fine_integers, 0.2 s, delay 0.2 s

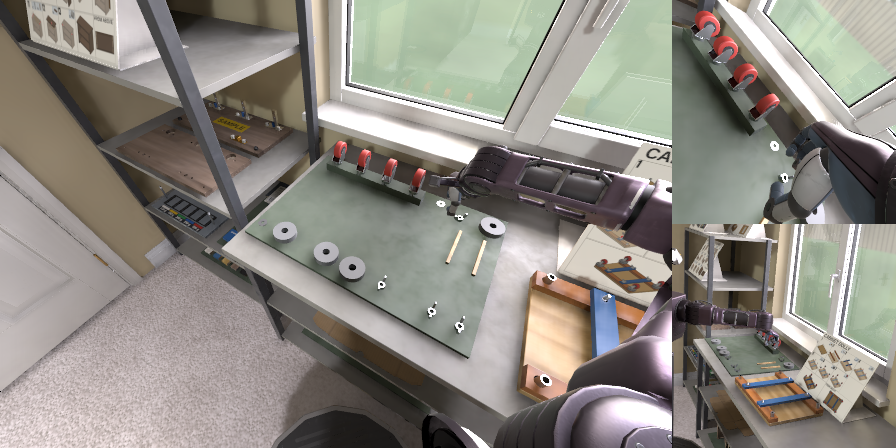R 499 -399 99, 0 0 -100, 86 -50 0, 22, tips 13 15 91, 13 63 91, 5 37 62, -8 34 55, -18 33 50. Base. Head -15 49. Camera 125 -23 555, 63 -17 -75, -26 -97 0
49861,-39920,9928,27235,15644,51,2238,1307,1506,9077,1348,6334,9122,525,3674,6211,-819,3394,5523,-1820,3285,5032,0,0,0,-2613,8539

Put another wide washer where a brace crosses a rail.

50926,-40201,9641,27229,15652,46,2252,1300,1488,9075,1319,6344,9122,522,3694,6219,-819,3395,5528,-1806,3286,5042,0,0,0,-2593,8542
